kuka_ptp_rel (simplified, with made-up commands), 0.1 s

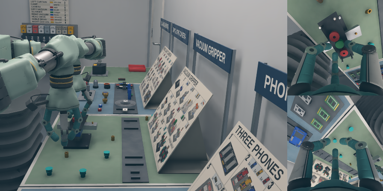R joints 103 59 -88 133 -115 116 113, 354 -255 149, 0 1 -100, -23 97 1, 29, tips 0 -23 146, 20 11 146, -19 12 147. L joints 91 19 -80 127 -124 120 65, 340 36 118, -1 0 -100, 100 -3 -1, 34, tips 0 36 146, 16 -10 147, -17 -10 147. Torso joints 331. Base. Camera 504 -1087 523, 8 96 -28, 100 -7 4

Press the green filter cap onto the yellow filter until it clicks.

R: GRIP(29.3)
L: PTP_REL {A1 -0.08, A2 -0.14, A3 0.12, A4 0.40, A5 0.00, A6 0.09, A7 0.49}
L: GRIP(33.5)
